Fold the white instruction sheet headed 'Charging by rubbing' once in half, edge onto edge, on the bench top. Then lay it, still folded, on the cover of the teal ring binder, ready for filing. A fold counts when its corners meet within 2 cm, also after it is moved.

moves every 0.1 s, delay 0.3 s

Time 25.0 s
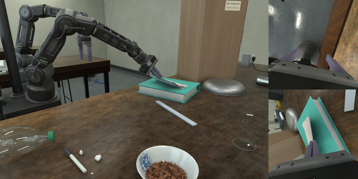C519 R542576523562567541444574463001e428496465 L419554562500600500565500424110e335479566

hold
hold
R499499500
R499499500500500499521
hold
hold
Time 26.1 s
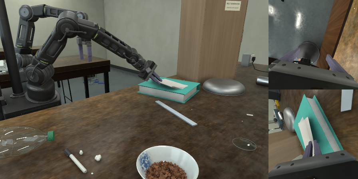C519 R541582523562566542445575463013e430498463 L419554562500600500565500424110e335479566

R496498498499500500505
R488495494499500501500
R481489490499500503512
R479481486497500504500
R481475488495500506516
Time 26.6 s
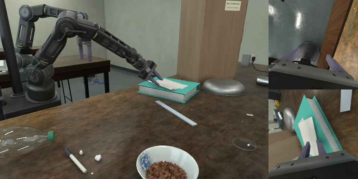C519 R540582522562566542445575463027e429497463 L419554562500600500565500424110e335479566

R484472491495500508500
R487470492494500509518
R489468492494500509500
R490469493494500509514
R491473495495500508500
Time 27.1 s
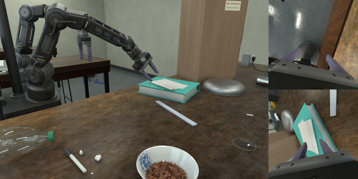C519 R531570516555575537438566458056e419490464 L419554562500600500565500424110e335479566

R493480496496500506500
R495490498
R498497500
hold
hold
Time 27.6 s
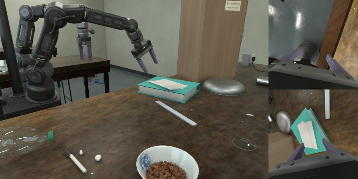C519 R526556513544585529429553452075e417488466 L419554562500600500565500424110e335479566

hold
hold
R498499501
hold
hold
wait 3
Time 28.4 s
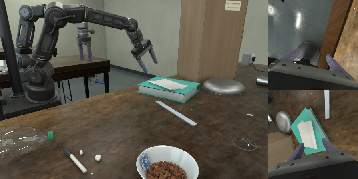C519 R526557513543585529429552452075e417488466 L419554562500600500565500424110e335479566

hold
hold
hold
hold
hold
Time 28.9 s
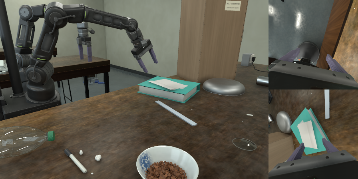C519 R526557513543585529429552452075e417488466 L419554562500600500565500424110e335479566

done
